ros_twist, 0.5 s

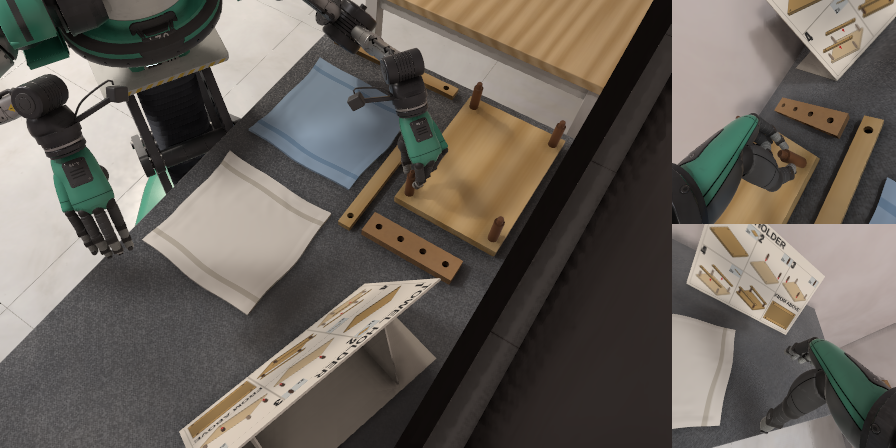R 456 -198 213, 0 0 -100, 100 0 0, 96, tips 15 -12 123, 21 106 124, 4 106 125, -13 107 122, -28 104 102. L 535 339 80, 2 -1 -100, -100 4 -2, 12, tips 15 -28 124, 16 -65 125, 6 -45 63, -10 -42 57, -22 -41 51. Base. Camera 1093 -113 1077, -46 23 -86, 46 89 0

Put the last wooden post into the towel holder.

right_twist: {linear: {x: 0.000, y: 0.000, z: 0.000}, angular: {x: 0.00, y: 0.00, z: 0.00}}
right_gripper: {position: 0.096}
right_thumb: {thumb_x: 0.000, thumb_y: 0.000, thumb_z: 0.000}
right_index: {index_x: 0.000, index_y: 0.000, index_z: 0.000}
right_middle: {middle_x: 0.000, middle_y: 0.000, middle_z: 0.000}
right_ring: {ring_x: 0.000, ring_y: 0.000, ring_z: 0.000}
right_little: {little_x: 0.000, little_y: 0.000, little_z: 0.000}
left_twist: {linear: {x: -0.002, y: 0.000, z: 0.057}, angular: {x: 0.00, y: 0.00, z: 0.00}}
left_gripper: {position: 0.015}
left_thumb: {thumb_x: 0.000, thumb_y: 0.003, thumb_z: 0.001}
left_index: {index_x: -0.002, index_y: -0.002, index_z: 0.002}
left_middle: {middle_x: 0.000, middle_y: 0.002, middle_z: 0.018}
left_ring: {ring_x: 0.000, ring_y: 0.003, ring_z: 0.014}
left_little: {little_x: 0.001, little_y: 0.002, little_z: 0.010}
cmd_vel: {linear: {x: 0.000, y: 0.000}, angular: {z: 0.000}}
